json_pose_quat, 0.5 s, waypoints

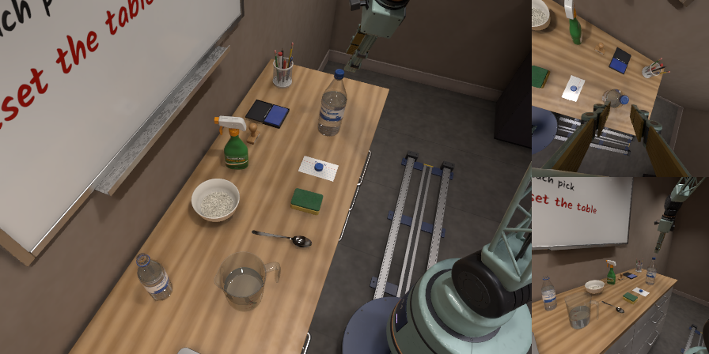R 524 -477 355, 25 -24 -94, 22 -93 30, 50. Camera 397 504 1016, 23 -56 -80, -92 -39 0
{"arm": {"position": [0.524, -0.477, 0.355], "rotation": [0.139, 0.976, 0.129, 0.110], "gripper": 0.050}}

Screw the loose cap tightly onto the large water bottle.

{"arm": {"position": [0.511, -0.464, 0.372], "rotation": [0.183, 0.964, 0.126, 0.146]}}
